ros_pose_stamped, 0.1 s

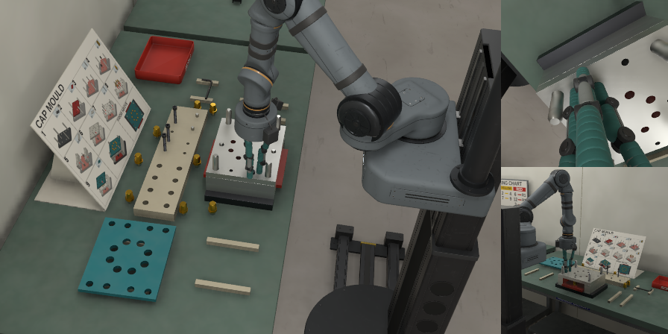R 416 -9 101, 0 -1 -100, 97 25 0, 19. Base. Camera 275 1214 1304, 9 -71 -70, -99 -16 4
pose: {position: {x: 0.4156, y: -0.0090, z: 0.1009}, orientation: {x: 0.610, y: 0.792, z: -0.002, w: 0.003}}
gripper: {position: 0.0186}
base: {forward: 0.0000, left: 0.0000, turn_left: 0.000}

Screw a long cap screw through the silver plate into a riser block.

pose: {position: {x: 0.4154, y: -0.0086, z: 0.1000}, orientation: {x: 0.627, y: 0.779, z: -0.003, w: 0.000}}
gripper: {position: 0.0188}
base: {forward: 0.0000, left: -0.0001, turn_left: 0.000}
